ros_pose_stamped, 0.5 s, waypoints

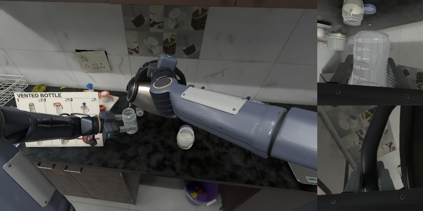R 542 63 487, 98 17 -12, -17 27 -95, 23. L 464 183 240, 53 -76 -38, 82 57 0, 56. Base. Head 7 43. Camera 56 11 738, 72 9 -68, 12 -99 0
right_pose: {position: {x: 0.5417, y: 0.0631, z: 0.4871}, orientation: {x: -0.496, y: 0.563, z: -0.343, w: 0.565}}
right_gripper: {position: 0.0232}
left_pose: {position: {x: 0.4637, y: 0.1832, z: 0.2400}, orientation: {x: 0.384, y: 0.736, z: -0.258, w: 0.495}}
left_gripper: {position: 0.0558}
base: {forward: 0.0000, left: 0.0000, turn_left: 0.000}
head: {pan: 0.122, tilt: 0.751}

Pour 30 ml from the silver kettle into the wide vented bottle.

right_pose: {position: {x: 0.5415, y: 0.0635, z: 0.4895}, orientation: {x: -0.496, y: 0.566, z: -0.340, w: 0.564}}
right_gripper: {position: 0.0014}
left_pose: {position: {x: 0.4634, y: 0.1823, z: 0.2399}, orientation: {x: 0.384, y: 0.736, z: -0.258, w: 0.495}}
left_gripper: {position: 0.0461}
base: {forward: -0.0002, left: 0.0004, turn_left: 0.000}
